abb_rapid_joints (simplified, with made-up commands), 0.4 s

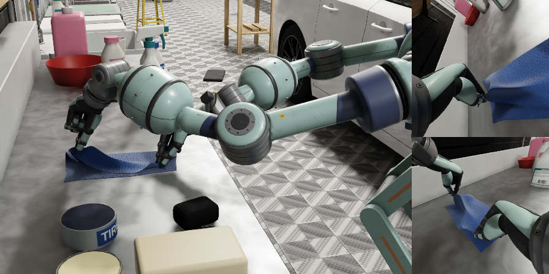R joints 78 -16 -95 58 -147 52 -58, 605 306 918, 13 64 -76, 98 -21 -2, 0, tips 17 38 125, 16 52 126, 6 44 68, -10 41 60. L joints 66 36 -37 56 50 -63 -33, 760 416 964, 19 33 -92, -87 50 0, 0, tips 15 -36 125, 17 -51 126, 6 -45 63, -11 -43 56. Torso joints 393. Camera -75 1180 1419, 50 -78 -37, -85 -53 -1
T_ROB_R: MoveAbsJ [77.6,-16.5,-94.9,57.9,-146.9,51.9,-57.9], v10, fine, tool0;
T_ROB_R: g_MoveTo 0.0;
T_ROB_R: Set_thumb [16.9,38.3,125.5];
T_ROB_R: Set_index [16.5,52.5,125.9];
T_ROB_R: Set_middle [6.3,43.6,67.9];
T_ROB_R: Set_ring [-10.2,40.9,60.1];
T_ROB_L: MoveAbsJ [65.5,35.8,-37.0,55.8,49.5,-63.5,-32.9], v10, fine, tool0;
T_ROB_L: g_MoveTo 0.0;
T_ROB_L: Set_thumb [15.3,-36.4,125.2];
T_ROB_L: Set_index [16.8,-51.1,125.5];
T_ROB_L: Set_middle [6.4,-45.2,62.5];
T_ROB_L: Set_ring [-10.7,-42.7,55.7];
Set_torso [392.6];

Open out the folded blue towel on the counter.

T_ROB_R: MoveAbsJ [81.1,-15.0,-93.0,60.5,-143.5,54.1,-59.8], v100, fine, tool0;
T_ROB_R: Set_thumb [17.8,64.5,114.5];
T_ROB_R: Set_index [21.4,26.8,114.0];
T_ROB_R: Set_middle [6.3,43.6,64.0];
T_ROB_R: Set_ring [-10.2,41.9,57.1];
T_ROB_L: MoveAbsJ [65.6,35.8,-37.0,55.7,49.5,-63.5,-32.9], v10, fine, tool0;
T_ROB_L: Set_thumb [17.3,-60.8,116.1];
T_ROB_L: Set_index [20.8,-29.3,115.3];
T_ROB_L: Set_middle [6.5,-44.5,63.2];
T_ROB_L: Set_ring [-10.7,-42.4,55.8];
